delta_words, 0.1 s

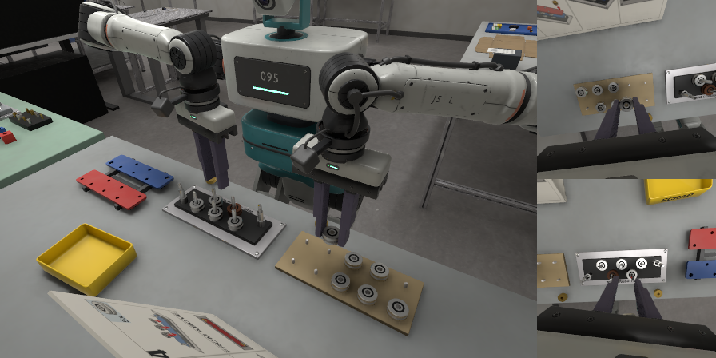R -131 391 538, 0 100 0, -71 0 70, 37. L 90 394 372, 1 100 1, -83 0 55, 30. Base. Camera 492, -3 60 80, 100 5 0

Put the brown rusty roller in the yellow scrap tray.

R right 29 down 5 near 19 ccw 9 L right 0 tipaway 0 close 30 B500500500
